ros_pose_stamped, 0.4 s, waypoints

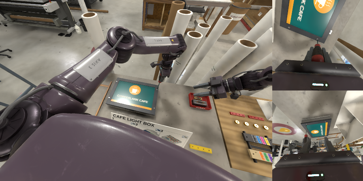R 517 -186 1174, -6 71 -71, -100 -8 1, 47. L 604 26 1093, 0 1 -100, 89 45 0, 29. Base. Head 23 57. Camera 122 25 1622, 49 21 -84, 39 -92 0
right_pose: {position: {x: 0.5169, y: -0.1863, z: 1.1740}, orientation: {x: -0.677, y: 0.628, z: 0.284, w: 0.258}}
right_gripper: {position: 0.0466}
left_pose: {position: {x: 0.6043, y: 0.0258, z: 1.0928}, orientation: {x: -0.525, y: -0.851, z: -0.002, w: 0.001}}
left_gripper: {position: 0.0290}
base: {forward: 0.0000, left: 0.0000, turn_left: 0.000}
head: {pan: 0.399, tilt: 1.000}

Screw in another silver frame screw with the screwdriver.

right_pose: {position: {x: 0.5170, y: -0.1860, z: 1.1749}, orientation: {x: -0.679, y: 0.628, z: 0.280, w: 0.257}}
left_pose: {position: {x: 0.6045, y: 0.0258, z: 1.0945}, orientation: {x: -0.163, y: -0.987, z: -0.001, w: -0.001}}
left_gripper: {position: 0.0005}
base: {forward: -0.0001, left: 0.0003, turn_left: 0.000}
